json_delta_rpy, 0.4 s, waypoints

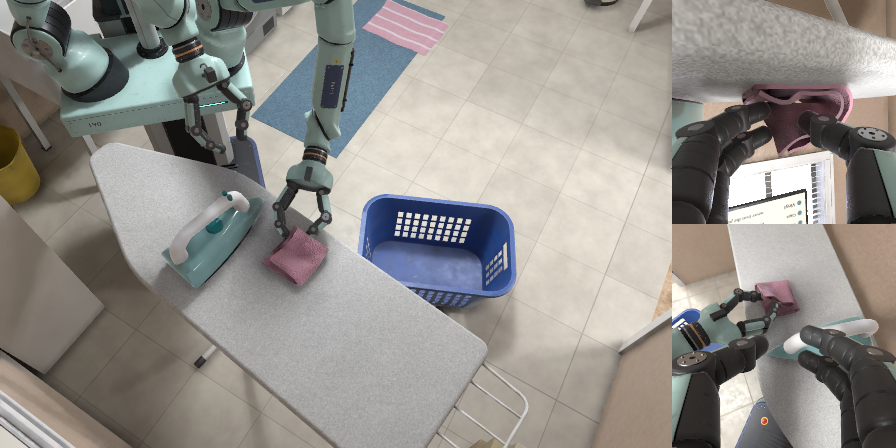R 503 174 1135, 57 21 -80, 35 -94 0, 33, tips 0 -28 176, 15 26 178, -15 27 178. L 643 283 922, 85 -42 -33, 44 90 -1, 29, tips 0 27 177, 15 -24 178, -15 -25 178. Camera 1287 215 2030, -50 13 -86, 24 97 1

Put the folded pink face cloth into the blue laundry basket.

{"right": {"position": {"x": 0.0, "y": 0.2, "z": 0.0}, "grip": 0.22, "thumb": {"thumb_x": 0.0, "thumb_y": 0.1, "thumb_z": -0.2}, "index": {"index_x": 0.0, "index_y": 0.1, "index_z": -0.1}, "middle": {"middle_x": 0.0, "middle_y": -0.1, "middle_z": -0.1}}, "left": {"position": {"x": -37.4, "y": 46.7, "z": 6.8}, "rotation": {"roll": -0.1, "pitch": 0.0, "yaw": -0.1}, "thumb": {"thumb_x": 0.0, "thumb_y": -0.3, "thumb_z": -0.1}, "index": {"index_x": 0.0, "index_y": -0.4, "index_z": 0.1}, "middle": {"middle_x": 0.0, "middle_y": -0.2, "middle_z": 0.1}}}
